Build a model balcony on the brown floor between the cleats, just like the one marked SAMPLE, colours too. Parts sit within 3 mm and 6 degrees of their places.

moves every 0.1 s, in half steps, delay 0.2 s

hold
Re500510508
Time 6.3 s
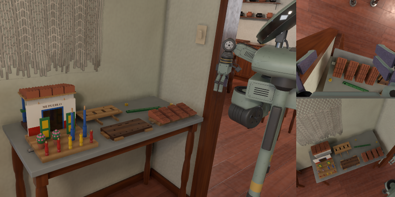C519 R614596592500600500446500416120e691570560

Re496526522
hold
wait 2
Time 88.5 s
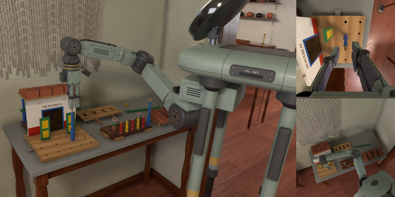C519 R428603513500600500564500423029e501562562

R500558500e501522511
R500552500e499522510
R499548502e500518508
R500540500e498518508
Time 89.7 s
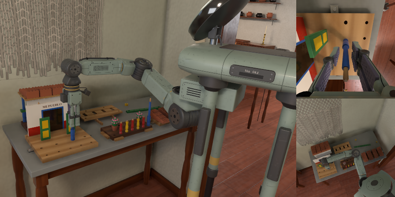C519 R428624513500600500564500423028e501571566

hold
hold
hold
hold
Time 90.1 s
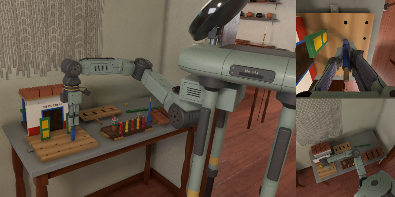C519 R428624513500600500564500423010e501571566

hold
hold
R500482500
R504464501
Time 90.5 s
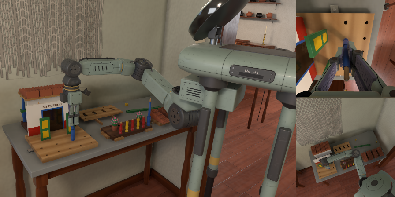C519 R428624513500600500564500423009e501571566

R519448506
R541446517e538472512
R565450526e561472525
R584460534e578480534
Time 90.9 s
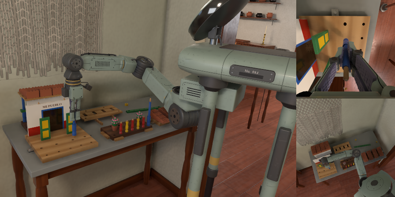C519 R430616514500600500564500423009e502569566

R595472537e587492539
R599482538e591502538
R601490539e596506535
R601498539e599512532
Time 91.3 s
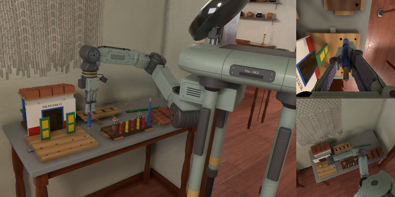C519 R447609521499600500564501423009e517565572

R593510537e592520526
R584520532499500496500e583524521
R558528522
R532530512
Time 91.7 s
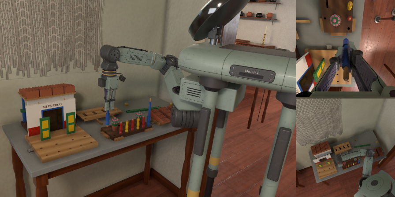C519 R467609528499600500564501423009e537567579

R511522505
hold
hold
hold
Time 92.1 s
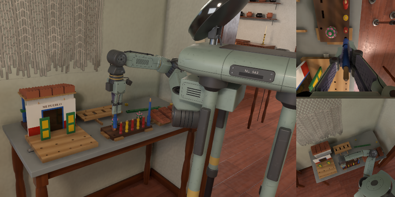C519 R473614531501600500564499423009e546571582

R500516500
R500530500
R500532500
R500526500499500502500
R500518500
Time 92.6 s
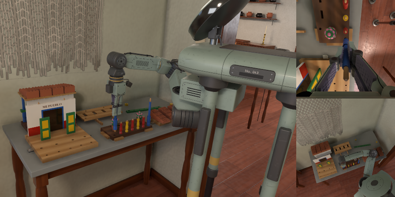C519 R473617531501600500564499423009e546573582

R500516500
R500518500e502502501
R500520500
R500514500
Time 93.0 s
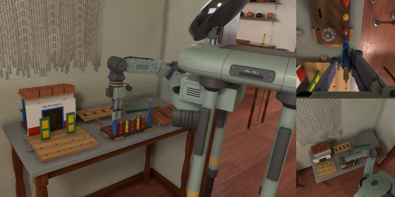C519 R473621531500600500564500423009e546576583

hold
hold
R500500500500500500510
hold
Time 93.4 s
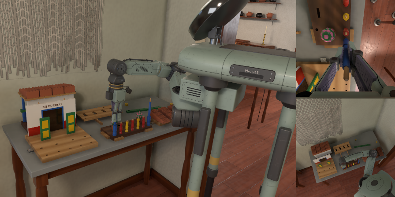C519 R473624531500600500564500423009e546576583

hold
hold
R500498500
R500480500
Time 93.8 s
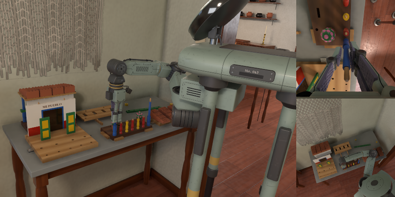C519 R473624531500600500564500423019e546576583

R500456500
R500430500
R500416500e498460487
R501410502e499454483
